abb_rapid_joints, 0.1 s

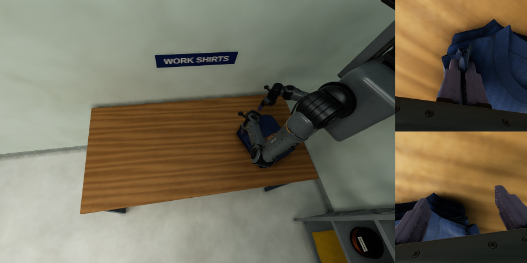R joints -4 4 -19 80 -10 -74 -151, 361 -145 107, 0 0 -100, -1 -100 0, 94. L joints -6 16 -37 84 -23 -67 -120, 275 116 84, 0 1 -100, -1 -100 -1, 10. Torso joints 742. Base. Camera -27 792 1271, 35 -28 -89, -50 -86 8
T_ROB_R: MoveAbsJ [-4.4,4.4,-18.6,79.8,-9.9,-73.9,-151.1], vmax, fine, tool0;
T_ROB_R: g_MoveTo 93.7;
T_ROB_L: MoveAbsJ [-5.9,16.1,-37.4,83.6,-23.0,-67.4,-119.8], vmax, fine, tool0;
T_ROB_L: g_MoveTo 10.2;
Set_torso [741.8];
Set_base [0.0,0.0,0.0];

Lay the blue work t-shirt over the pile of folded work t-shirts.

T_ROB_L: MoveAbsJ [-5.9,15.9,-37.5,83.6,-22.9,-67.7,-119.8], vmax, fine, tool0;
T_ROB_L: g_MoveTo 7.5;
Set_base [0.1,0.0,0.0];
